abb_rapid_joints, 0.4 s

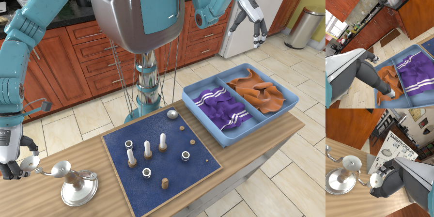R joints -30 46 38 89 37 -53 28, 266 -680 195, 0 0 -100, 67 -74 0, 47, tips 15 15 124, 23 76 125, 6 77 125. L joints 30 1 -21 123 -3 -114 20, 448 126 372, 0 0 -100, -100 0 0, 96, tips 15 12 123, 21 -106 124, 4 -106 125. Torso joints 480. Base. Camera 702 -559 713, -46 46 -75, 69 72 2
T_ROB_R: MoveAbsJ [-29.9,45.9,37.7,88.9,37.2,-53.3,27.9], vmax, fine, tool0;
T_ROB_R: g_MoveTo 47.0;
T_ROB_R: Set_thumb [15.0,14.8,124.1];
T_ROB_R: Set_index [23.5,76.4,125.3];
T_ROB_R: Set_middle [6.5,77.3,125.4];
T_ROB_L: MoveAbsJ [29.9,0.9,-21.4,122.5,-2.6,-113.9,20.3], vmax, fine, tool0;
T_ROB_L: g_MoveTo 96.0;
T_ROB_L: Set_thumb [15.1,12.0,123.1];
T_ROB_L: Set_index [21.2,-105.7,124.2];
T_ROB_L: Set_middle [4.1,-106.2,125.3];
Set_torso [480.5];
Set_base [0.0,0.0,0.0];

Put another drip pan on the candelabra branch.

T_ROB_R: MoveAbsJ [-29.6,45.7,37.1,89.9,35.1,-53.8,29.1], vmax, fine, tool0;
T_ROB_R: g_MoveTo 32.2;
T_ROB_R: Set_thumb [15.2,20.1,123.6];
T_ROB_R: Set_index [23.5,74.4,124.9];
T_ROB_R: Set_middle [6.5,74.3,124.9];
Set_base [0.0,0.1,0.0];
